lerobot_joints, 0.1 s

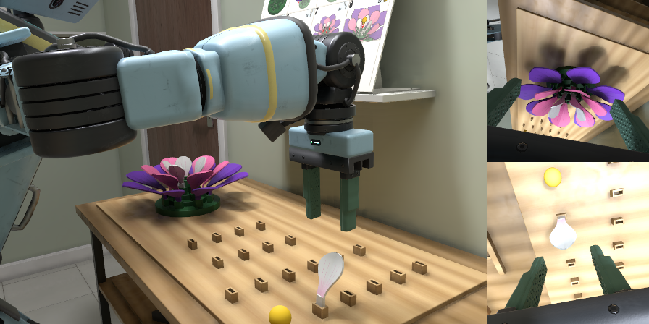R joints 135 91 -101 96 90 -94 2, 404 -592 150, 3 1 -100, -4 100 0, 55. L joints 106 64 -59 127 108 -85 -21, 401 203 225, 2 -44 -90, 100 8 -2, 110. Torso joints 379. Base. Camera 4 -1014 351, 52 83 -21, 84 -53 -4
{"right_j1.pos": 135.0, "right_j2.pos": 91.4, "right_j3.pos": -100.8, "right_j4.pos": 95.7, "right_j5.pos": 90.3, "right_j6.pos": -93.6, "right_j7.pos": 1.9, "right_grip.pos": 50, "left_j1.pos": 106.2, "left_j2.pos": 63.7, "left_j3.pos": -58.7, "left_j4.pos": 126.9, "left_j5.pos": 108.2, "left_j6.pos": -85.0, "left_j7.pos": -20.8, "left_grip.pos": 100, "t1.pos": 379.0, "forward.pos": 0.0, "left.pos": 0.0, "turn_left.pos": 0.0}

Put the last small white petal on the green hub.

{"right_j1.pos": 130.8, "right_j2.pos": 91.3, "right_j3.pos": -102.9, "right_j4.pos": 94.8, "right_j5.pos": 89.4, "right_j6.pos": -87.4, "right_j7.pos": 3.1, "right_grip.pos": 50, "left_j1.pos": 106.2, "left_j2.pos": 63.7, "left_j3.pos": -58.7, "left_j4.pos": 126.9, "left_j5.pos": 108.2, "left_j6.pos": -85.0, "left_j7.pos": -20.8, "left_grip.pos": 100, "t1.pos": 379.0, "forward.pos": -0.1, "left.pos": -0.1, "turn_left.pos": 0.0}
